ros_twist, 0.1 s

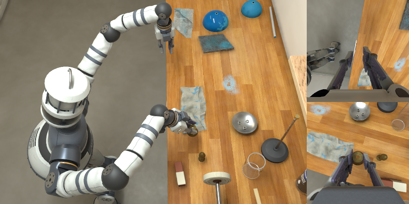R 539 15 111, 53 16 -83, 29 -96 0, 27. L 439 400 169, 0 0 -100, 98 19 0, 28. Camera 479 -562 1261, -7 52 -85, 100 1 -8

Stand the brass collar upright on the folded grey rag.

right_twist: {linear: {x: 0.006, y: 0.238, z: -0.030}, angular: {x: 0.01, y: 0.01, z: 0.29}}
right_gripper: {position: 0.000}
left_twist: {linear: {x: 0.000, y: 0.000, z: 0.000}, angular: {x: 0.00, y: 0.00, z: 0.00}}
left_gripper: {position: 0.028}
